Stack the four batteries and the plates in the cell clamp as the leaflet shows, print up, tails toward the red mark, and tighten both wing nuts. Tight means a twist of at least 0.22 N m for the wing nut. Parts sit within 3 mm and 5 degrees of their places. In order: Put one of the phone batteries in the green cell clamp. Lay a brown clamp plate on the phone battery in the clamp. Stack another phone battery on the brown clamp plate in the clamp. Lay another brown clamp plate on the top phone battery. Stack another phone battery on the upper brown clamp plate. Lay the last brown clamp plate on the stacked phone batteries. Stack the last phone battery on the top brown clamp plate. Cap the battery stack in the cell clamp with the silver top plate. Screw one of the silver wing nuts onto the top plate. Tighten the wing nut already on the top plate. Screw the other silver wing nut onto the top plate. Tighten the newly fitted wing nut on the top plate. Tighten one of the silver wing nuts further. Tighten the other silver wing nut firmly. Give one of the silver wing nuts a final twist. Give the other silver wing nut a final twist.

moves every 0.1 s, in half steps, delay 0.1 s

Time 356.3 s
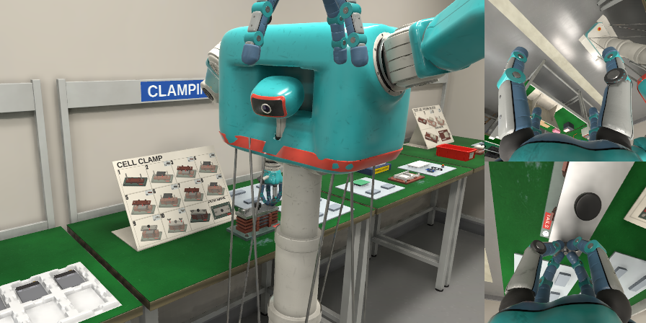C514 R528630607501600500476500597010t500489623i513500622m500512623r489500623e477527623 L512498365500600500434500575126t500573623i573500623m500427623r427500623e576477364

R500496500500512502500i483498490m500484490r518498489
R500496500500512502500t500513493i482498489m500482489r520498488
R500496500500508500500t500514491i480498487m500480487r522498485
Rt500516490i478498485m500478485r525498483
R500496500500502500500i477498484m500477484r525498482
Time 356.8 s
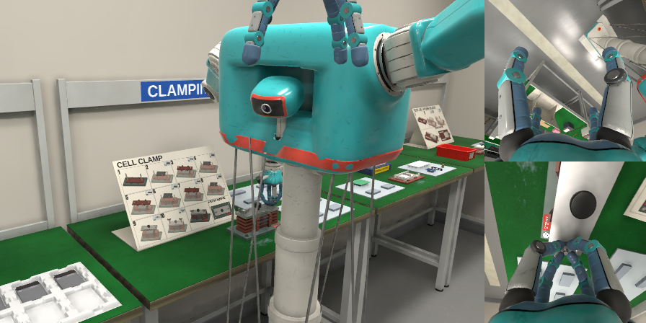C514 R528630607500600500484500599010t500488623i513500622m500512623r489500623e478526623 L512498365500600500434500575126t500573623i573500623m500427623r427500623e577477364

Rt500516490i477498484r525498482
Ri477498484m500477485r525498483
Ri477498484r525498483
Ri477498484r525498483
Ri477498484r525498483
Ri477498484r525498483
R500494500i477498484r525498483
Ri477498484r525498483
Ri477498484r525498483
Ri477498484m499477485r525498483
Ri477498484m499477485r525498483
Rt500513492i481498488m499481488r521498487
Rt500505497i492499496m500492496r508499496
Rt500499500i501500500m500501500r499500500
Rt500498500i502500500m500502500r498500500
Rt500497500i503500500m500503500r497500500
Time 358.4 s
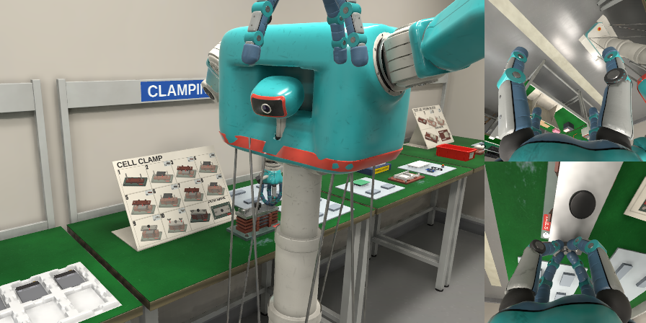C514 R528630607500600500484500599012t500487623i514500622m500513623r488500624e478526623 L512498365500600500434500575126t500573623i573500623m500427623r427500623e576477364

Rt500497500i504500500m500504500r497500500
Rt500489500i512500500m500511500r486500499
Rt500485500i516500500m500515500r479500498
Ri512500500r483500499
Rr492500500
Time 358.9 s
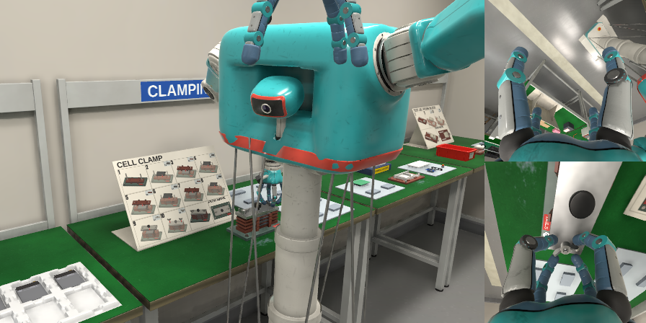C514 R528629607500600500485500599039t500473623i527500622m500525623r473500622e478526623 L512498365500600500434500575126t500573623i573500623m500427623r427500623e577477364

Ri502500501r499500501
hold
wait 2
R500498500500480500500
R500498500500454500500
R498496500500430500500
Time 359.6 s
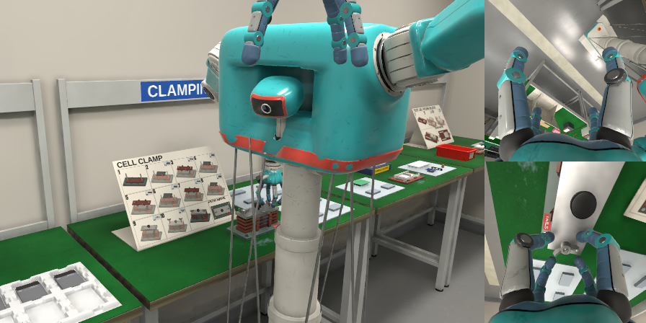C514 R528630606500600500478500598047t500470623i531500623m500530623r469500623e478526623 L512498365500600500434500575126t500573623i573500623m500427623r427500623e577477364

R498496500500412500500
R500498500500404500500
R500498500500400500500
R500498500500400500500e476524484
R500498500500402500500
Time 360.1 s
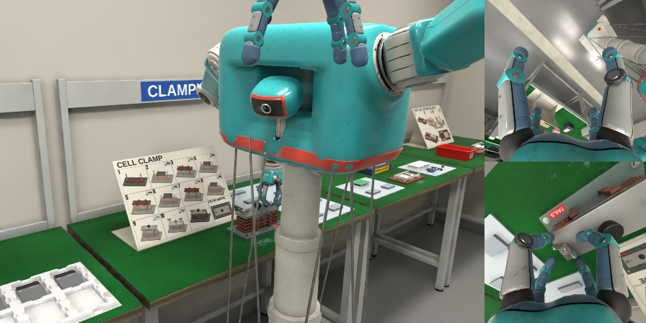C514 R528630607500600500414500551047t500470623i531500623m500530623r469500623e473530621 L512498365500600500434500575126t500573623i573500623m500427623r427500623e577477364

R500498500500402500500
R500496500500400500500
R500496500500402500500
R500498500500406500500e480524482
R500498500500422500500
